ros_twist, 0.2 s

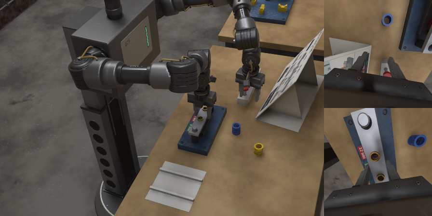R 407 9 95, 0 1 -100, 100 8 0, 44. L 561 152 131, 0 0 -100, -100 9 0, 60. Base. Camera 967 -1171 1304, -41 63 -66, 88 47 -10

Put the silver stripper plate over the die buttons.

right_twist: {linear: {x: -0.004, y: 0.000, z: -0.015}, angular: {x: -0.01, y: 0.01, z: 0.00}}
right_gripper: {position: 0.060}
left_twist: {linear: {x: 0.000, y: 0.000, z: 0.000}, angular: {x: 0.00, y: 0.00, z: 0.00}}
left_gripper: {position: 0.060}
cmd_vel: {linear: {x: 0.000, y: 0.000}, angular: {z: 0.00}}
